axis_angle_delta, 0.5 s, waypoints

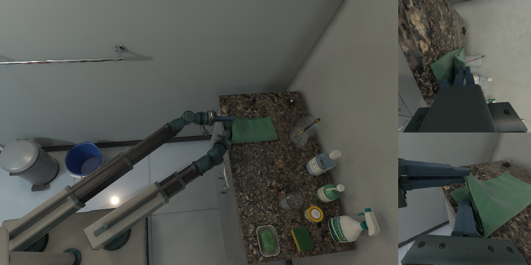R 498 -762 888, 76 -49 -43, -54 -84 1, 0. L 531 -770 944, 0 -98 -19, 0 -19 98, 4. Camera -75 -442 2075, 43 -12 -90, -12 -99 7

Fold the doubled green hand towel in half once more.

right position: 0.0 0.0 -0.1; gripper: 0.3
left position: 0.7 -0.1 0.0; rotation: -1.00 -0.05 0.01 0.1; gripper: 0.0
